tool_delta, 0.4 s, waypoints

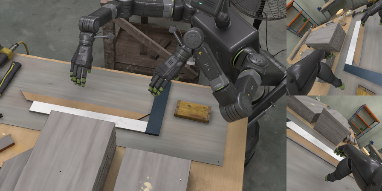R -215 1390 1311, -4 98 -19, -21 -19 -96, 84, tips 15 -3 125, 21 96 126, 4 96 126, -13 97 121, -28 98 106. L 108 1253 1153, 0 100 0, 84 0 54, 96, tips 15 12 123, 21 -106 124, 4 -106 125, -13 -107 122, -28 -104 102. Camera 2299, 2 75 66, 100 -2 0

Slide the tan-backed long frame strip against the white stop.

R501466459505500500512t500491499i500509499m500510500r500509500l500507497 L500500500
